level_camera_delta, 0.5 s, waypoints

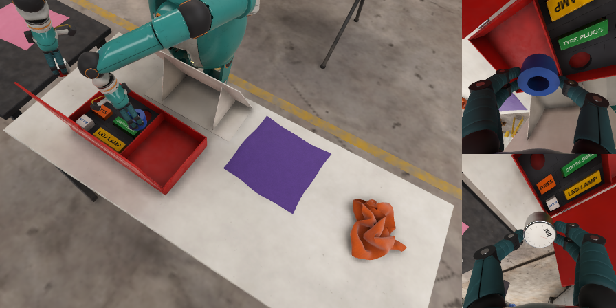R -502 743 697, -13 99 1, 46 7 -89, 43, tips 0 -30 145, 12 31 147, -12 29 146. L -273 860 587, 28 96 -4, -46 16 87, 56, tips 0 37 145, 12 -35 147, -12 -35 146. Base. Camera 1041, 5 88 47, 100 -6 0

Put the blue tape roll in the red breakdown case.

R487489514498501485485t500516496i500486496m500487497 L484559601500500500486t500483497i500514498m500513498 B499501500
